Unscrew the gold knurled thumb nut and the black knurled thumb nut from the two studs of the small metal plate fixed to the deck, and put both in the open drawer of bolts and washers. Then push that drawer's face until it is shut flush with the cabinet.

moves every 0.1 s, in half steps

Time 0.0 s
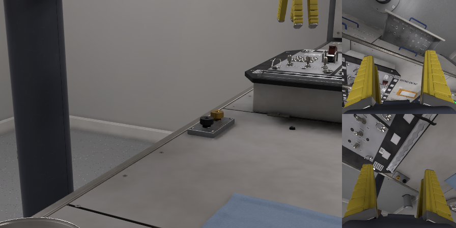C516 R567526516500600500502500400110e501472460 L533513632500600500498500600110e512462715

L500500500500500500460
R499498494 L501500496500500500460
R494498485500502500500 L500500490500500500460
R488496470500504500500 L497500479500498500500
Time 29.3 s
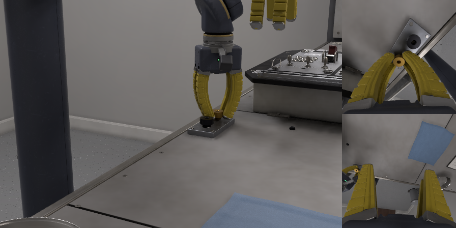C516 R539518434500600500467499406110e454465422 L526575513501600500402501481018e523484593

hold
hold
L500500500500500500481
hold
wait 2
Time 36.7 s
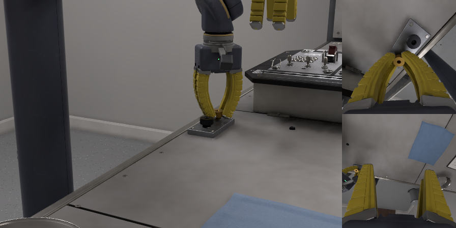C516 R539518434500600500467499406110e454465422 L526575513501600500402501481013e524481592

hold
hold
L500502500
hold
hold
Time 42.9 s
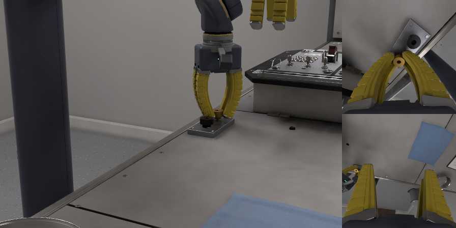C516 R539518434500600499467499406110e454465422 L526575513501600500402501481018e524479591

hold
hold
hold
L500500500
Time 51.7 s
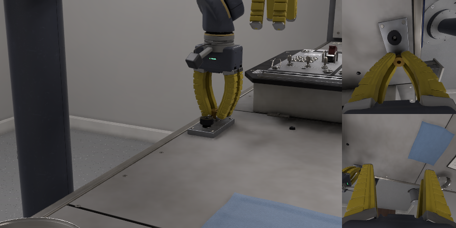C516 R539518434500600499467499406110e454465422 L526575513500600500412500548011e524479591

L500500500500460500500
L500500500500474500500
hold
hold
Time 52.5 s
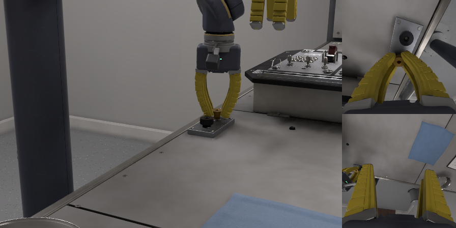C516 R539518434500600500467499406110e454465422 L526575513500600500400500502011e524481592

L500500500500394502500
L500500500500394500500
L500500500502394500500
L500500500500394502500
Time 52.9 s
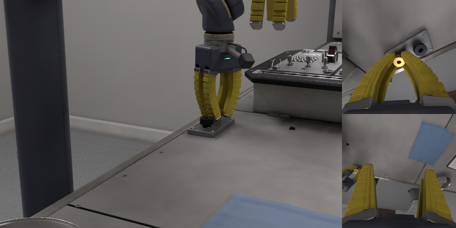C516 R539518434500600500467500406110e454465422 L526575513500600500426499433011e524484593

L500500500500394502500
L500500500500394500500
L500500500502394500500
L500500500500394502500
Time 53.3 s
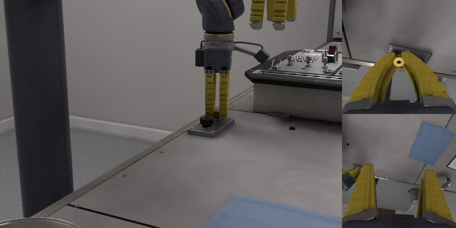C516 R539518434500600500467500406110e454465422 L526575513500600499493499400011e523489595

L500500500500394502500
L500500500500392502500
L500500500502392500500
L500500500502394500500
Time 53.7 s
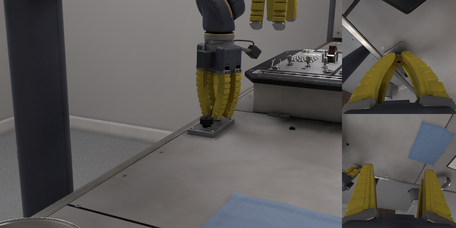C516 R539518434500600500467500406110e454465422 L526575513500600499564500424011e522494596

L500500500500394502500
L500500500500394502500
L500500500500394502500
L500500500500396500500
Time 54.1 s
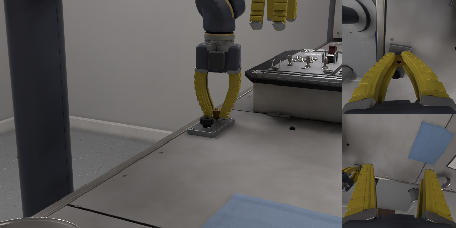C516 R539518434500600500467500406110e454465422 L526575513499600499599500489011e520500598

L500500500500428500500
L500500500500468500500
hold
hold
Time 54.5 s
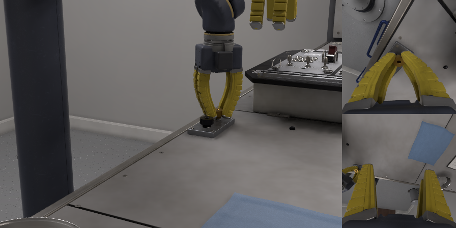C516 R539518434500600500467499406110e454465422 L526575513500600499598500522011e519502598

L500498500500500500500
L500496500
hold
hold
L500500500500500500514
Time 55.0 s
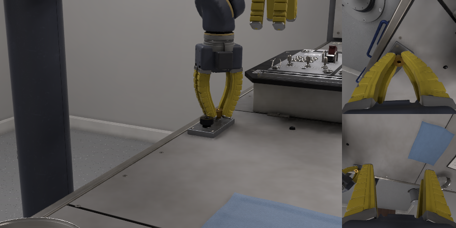C516 R539518434500600500467499406110e454465422 L526575513500600499598500522011e519502598

L500500500500500500508
hold
hold
hold
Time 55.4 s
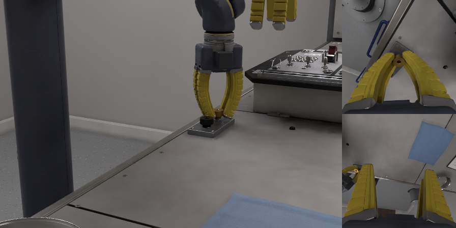C516 R539518434500600499467499406110e454465422 L526575513500600499598500522018e519502598

hold
hold
hold
L500500500500512500500
L500500500500550500500
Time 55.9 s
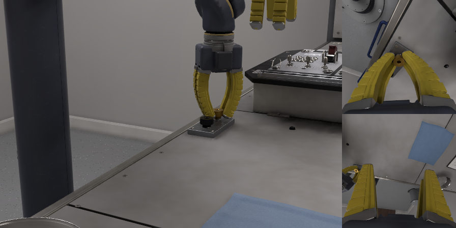C516 R539518434500600499467499406110e454465422 L526575513500600499599500515017e519502598

L500500500500584500500
L500500500500602500500
L500500500498604500500
L500500500498604500500
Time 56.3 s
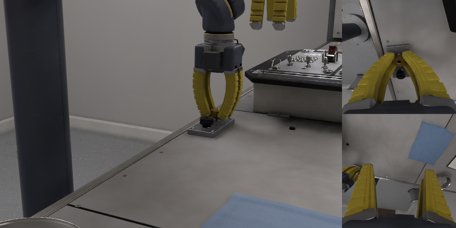C516 R539518434500600499467499406110e454465422 L526575512500600499584500446017e521496597

L502500500498604500500
L502498500500604498500
L500500500500604498500
L500500500500604500500
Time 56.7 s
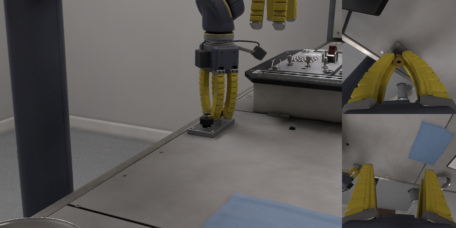C516 R539518434500600499467499406110e454465422 L526575513500600499525499403017e523490596

L500500500500604500500
L500498500498604500500
L498500500498604500500
L500500500500604500500
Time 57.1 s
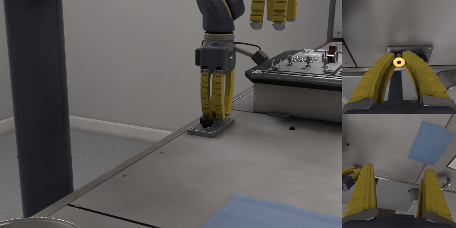C516 R539518434500600499467499406110e454465422 L526575513499600499453499412017e524485594

L500500500500604500500
L500498500500604500500
L502500502500604500500
L500500500500584500500
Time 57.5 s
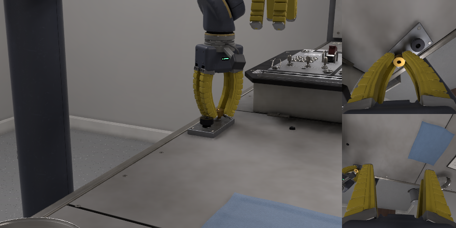C516 R539518434500600499467499406110e454465422 L526575513499600500406499467017e524481592

L500500498498546500500
hold
hold
hold
L500500502
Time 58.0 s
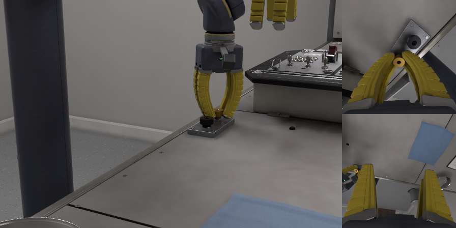C516 R539518434500600500467499406110e454465422 L526575513499600499402499478017e524480592

hold
hold
hold
L500500500502500500482
hold
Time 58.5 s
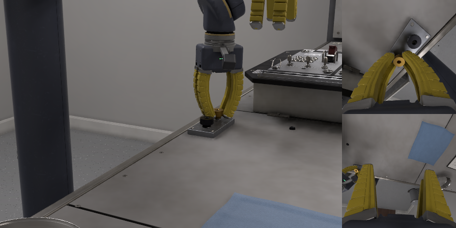C516 R539518434500600499467499406110e454465422 L526575513499600500402499478017e524480592

L500500498500500500500
L500500500
hold
hold
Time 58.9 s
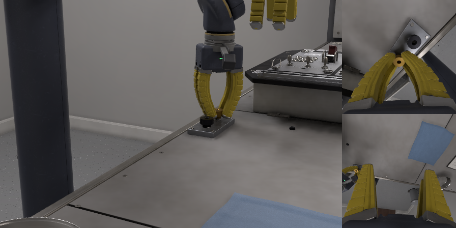C516 R539518434500600500467499406110e454465422 L526575513499600499402499478012e524480592

hold
hold
hold
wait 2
L500502500500482500500
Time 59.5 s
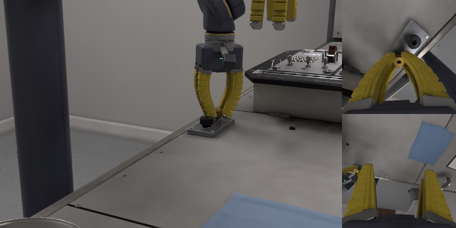C516 R539518434500600499467499406110e454465422 L526575513499600499402499478011e524480592

L500502500500444500500
L500500500500412500500
L500500500500398502500
L500500500500396502500
